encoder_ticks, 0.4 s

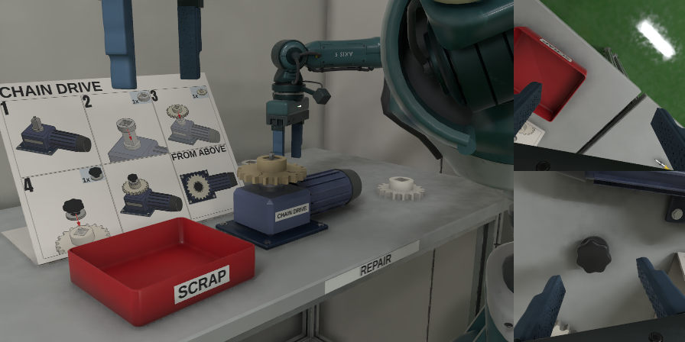R joints 74 74 -77 111 -96 89 -135, 405 -357 942, 0 0 -100, 13 99 0, 72. L joints -23 131 46 118 130 -85 51, 348 229 1153, 0 0 -100, 0 100 0, 110. Torso joints 407. Base. Camera 75 676 1183, 35 -90 -25, -93 -36 -1
2885,2885,1173,3312,961,3062,509,72,1782,3539,2576,3393,3526,1078,2631,110,407,0,0,2048

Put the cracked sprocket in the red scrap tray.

2960,2845,1185,3361,1010,3142,788,72,1781,3537,2575,3396,3523,1081,2632,110,409,0,0,2048
